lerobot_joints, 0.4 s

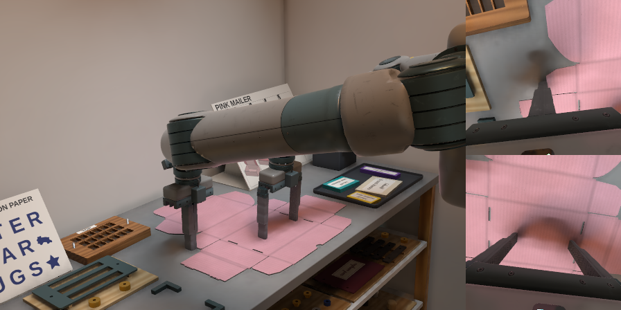R joints 78 24 -102 88 75 -71 65, 638 -106 15, 7 0 -100, 5 -100 0, 128. L joints 76 13 -98 55 84 -75 47, 739 119 13, -1 4 -100, 6 -100 -4, 0. Torso joints 820. Base. Camera -240 964 646, 66 -69 -30, -73 -69 -4
{"right_j1.pos": 77.6, "right_j2.pos": 24.3, "right_j3.pos": -102.3, "right_j4.pos": 88.0, "right_j5.pos": 75.1, "right_j6.pos": -70.8, "right_j7.pos": 64.7, "right_grip.pos": 100, "left_j1.pos": 76.4, "left_j2.pos": 13.1, "left_j3.pos": -97.9, "left_j4.pos": 54.7, "left_j5.pos": 83.8, "left_j6.pos": -75.2, "left_j7.pos": 46.7, "left_grip.pos": 0, "t1.pos": 820.4, "forward.pos": 0.0, "left.pos": 0.0, "turn_left.pos": 0.0}

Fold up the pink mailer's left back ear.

{"right_j1.pos": 76.8, "right_j2.pos": 24.2, "right_j3.pos": -102.7, "right_j4.pos": 87.4, "right_j5.pos": 74.4, "right_j6.pos": -69.8, "right_j7.pos": 64.6, "right_grip.pos": 100, "left_j1.pos": 77.7, "left_j2.pos": 15.3, "left_j3.pos": -95.1, "left_j4.pos": 57.7, "left_j5.pos": 85.8, "left_j6.pos": -75.4, "left_j7.pos": 46.3, "left_grip.pos": 0, "t1.pos": 819.3, "forward.pos": 0.1, "left.pos": -0.1, "turn_left.pos": 0.0}
